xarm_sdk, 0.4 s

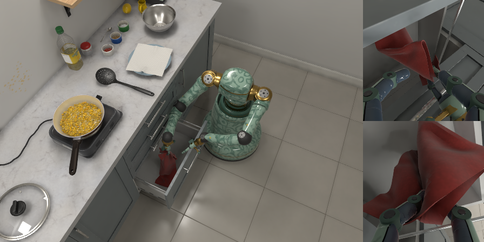R 557 -266 461, 15 -6 -99, 34 94 0, 0, tips 0 1 96, 0 8 99. L 511 -159 491, 56 -56 -61, 73 -1 68, 26, tips 0 19 96, 0 -18 96. Camera 1258 266 2193, -47 -27 -84, -45 89 -3
right.set_servo_cartesian([556.9, -265.9, 460.8, -179.9, 9.4, 160.3])
right.set_gripper_position(0)
right.move_thumb(0.0, 0.5, 96.4)
right.move_index(0.0, 7.6, 99.1)
left.set_servo_cartesian([511.0, -159.2, 491.1, 131.7, 23.9, 65.0])
left.set_gripper_position(270)
left.move_thumb(0.0, 19.3, 96.1)
left.move_index(0.0, -18.0, 96.4)

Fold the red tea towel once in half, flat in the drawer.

right.set_servo_cartesian([572.8, -262.8, 489.1, -185.5, 10.8, 142.9])
right.move_thumb(0.0, 19.7, 82.6)
right.move_index(0.0, -25.5, 74.3)
left.set_servo_cartesian([516.3, -145.9, 512.1, 133.4, 21.2, 68.5])
left.set_gripper_position(443)
left.move_thumb(0.0, 27.6, 96.1)
left.move_index(0.0, -27.7, 96.4)
